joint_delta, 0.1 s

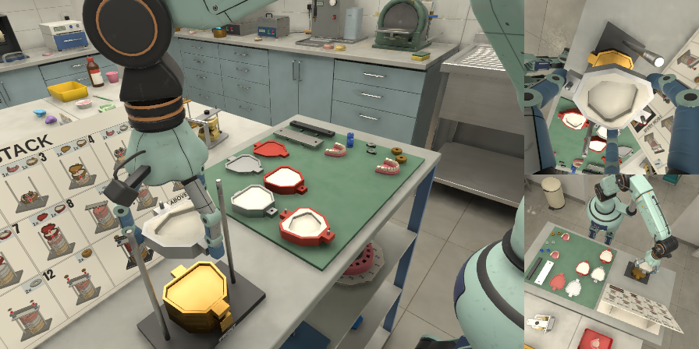R joints -50 28 77 -6 71 52, 364 422 190, 0 0 -100, 100 -1 0, 106, tips 0 -68 147, 49 30 146, -48 29 147. Torso joints 280. Base. Camera 49 588 476, 59 -61 -53, -74 -67 -5

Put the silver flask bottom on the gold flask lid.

R508519551498428499485t500538498i456472486m544473486 B500500500
